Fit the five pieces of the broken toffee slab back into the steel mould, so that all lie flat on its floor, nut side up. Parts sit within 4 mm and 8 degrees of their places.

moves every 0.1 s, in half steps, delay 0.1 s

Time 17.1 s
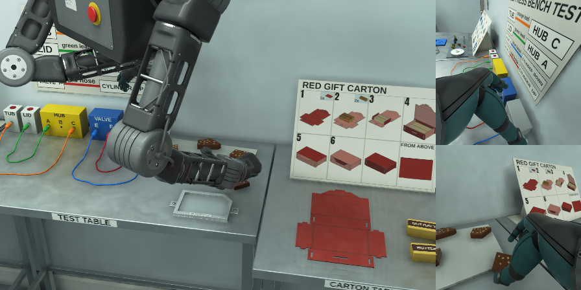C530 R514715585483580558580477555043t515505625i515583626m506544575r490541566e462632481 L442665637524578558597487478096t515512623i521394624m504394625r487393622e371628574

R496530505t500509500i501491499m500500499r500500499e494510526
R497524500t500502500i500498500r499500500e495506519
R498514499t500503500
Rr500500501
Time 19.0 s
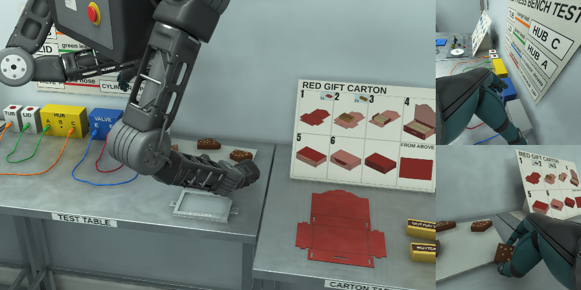C530 R513720586483580558580477556022t515520624i515570625m506544572r490541564e461634487 L442664637524578558597487478096t515512623i521394624m504394625r487393622e371628574

R489468491495480493500m500500497e614486413
R483472489494468492500i501493499m500500497r500500497
R479482485494460492500
R480488481492456491500m500500497r500501497
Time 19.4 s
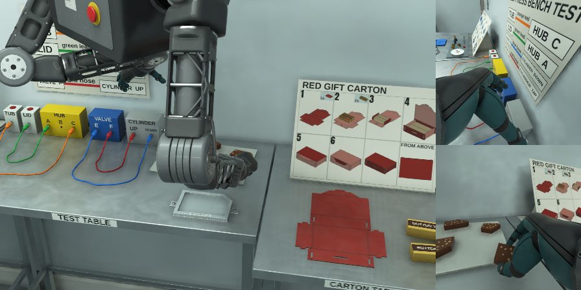C530 R510714583477583550567476570022t515520624i515571625m506544568r490541560e487631470 L442665637524578558597487478096t515512623i521394624m504394625r487393622e371628574

R467490483492450491500
R472492477489444488500t501509499m500500497r500501498
R472496477489446491500
R478500479491450492500i500491498m500501498r500501498
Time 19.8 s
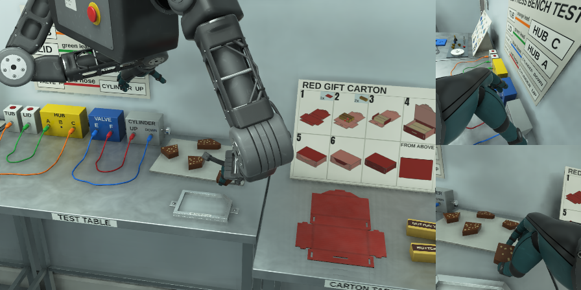C530 R504713578468589534534478591022t515520624i515571625m506544565r490542557e521623468 L442664637524578558597487478096t515512623i521394624m504394625r487393622e371628574

R474500484491454495500
R476498485491456495500
R476498488492456494500
R472498487494454495500
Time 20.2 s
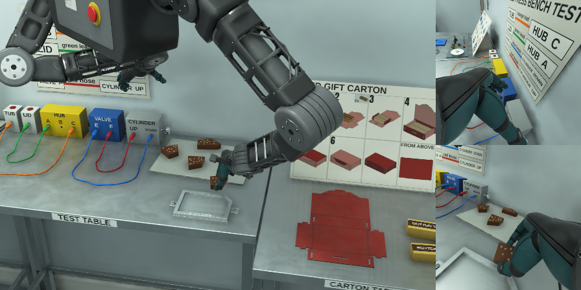C530 R498713573464592516501483599023t515520624i514571625m506545563r490543556e543615479 L442664637524578558597487478096t515512623i521394624m504394625r487393622e371628574

R470498486493452496500
R469498484490448497500
R467498483490444497500
R463500479491438495500
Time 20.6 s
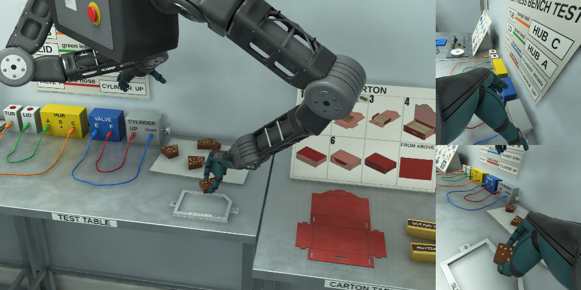C530 R492713569465594498465489593023t515520624i514571625m506545563r490543556e558607498 L442665637524578558597487478096t515512623i521394624m504394625r487393622e371628574

R458502475490434497500
R458504478490432497500
R458506478488430498500
R457512477490432499500e475510599
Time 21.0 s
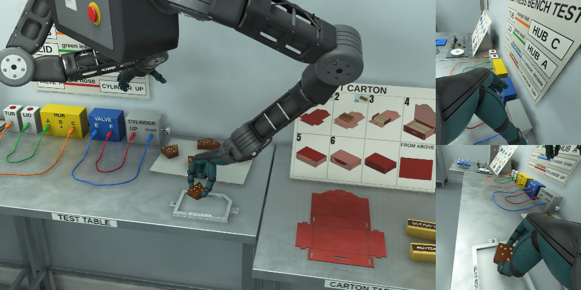C530 R484714562475594476425497566023t515520624i514571625m506545563r490543556e564601525 L442664637524578558597487478096t515512623i521394624m504394625r487393622e371628574

R460514479492440501500e470526561
R469512482493454502500e473530532
R481506492496470502500e482524516
R490502497497486500500e489512507
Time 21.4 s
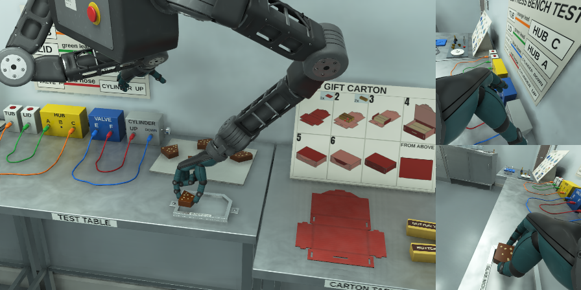C530 R478716557486592463405499532023t515520624i514571625m506545563r490543556e558605540 L442664637524578558597487478096t515512623i521394624m504394625r487393622e371628574

Re497502503
hold
R500500500
R500500500
R502504501500498500500e498506496
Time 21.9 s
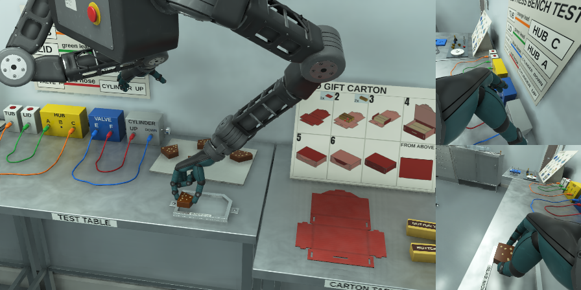C530 R477716557488591462404499529023t515520624i514571625m506545563r490543556e557606541 L442665637524578558597487478096t515512623i521394624m504394625r487393622e371628574

R502506501500496500500e496510492
R502508501500496500500e496512489
R503510500e495512488
R500512500e493516486
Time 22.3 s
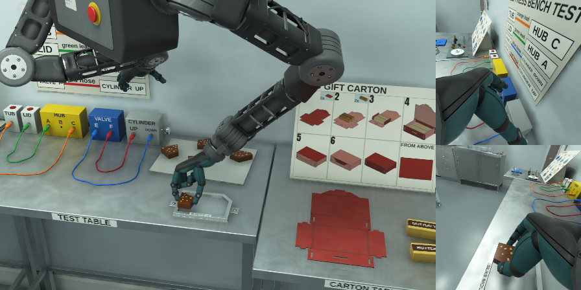C530 R477718557489591461404499527023t515520624i514571625m506545563r490543556e556608539 L442665637524578558597487478096t515512623i521394624m504394625r487393622e371628574

R498514499e493516486
R495510496t499509498i502492498e495514488
R495504496e496510486
R495502496e497508487
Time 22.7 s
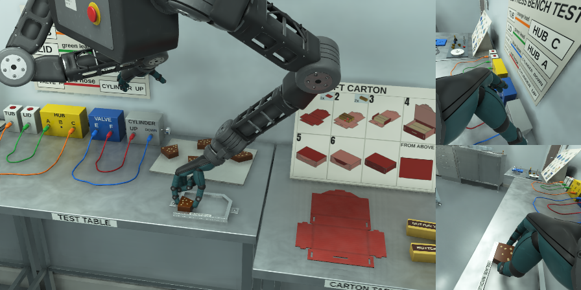C530 R477720557489591461404499526023t515520624i514571625m506545563r490543556e555612536 L442665637524578558597487478096t515512623i521394624m504394625r487393622e371628574

Re498508490
hold
hold
Rt501508499i501494499e498504493
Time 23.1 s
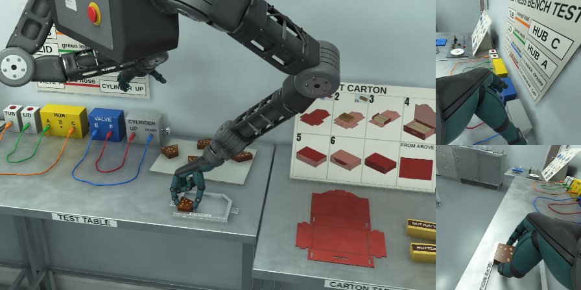C530 R477720557489591461404499526023t514519624i515570625m506545563r490543556e555613534 L442665637524578558597487478096t515512623i521394624m504394625r487393622e371628574

Rt500504500i500497500
Rt500499500i500501500e496508489
Rt500498500i500503500e496510486
R500490500t500497500i500504500e502504486
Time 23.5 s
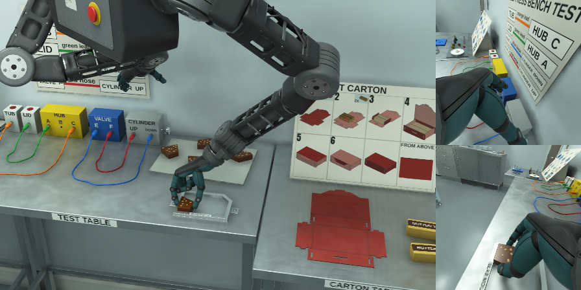C530 R477720557489591461404499526025t514518625i515570625m506545563r490543556e554614532 L442664637524578558597487478096t515512623i521394624m504394625r487393622e371628574

R500478503e507496482
R505468519507508498500t500499500i500502500m500500501r500500501e514488477
R506466539512516495500i500502500m500499505r500498505e515482482
R512476570520528491500t501501500i500503500m500500506r500499505e514482493
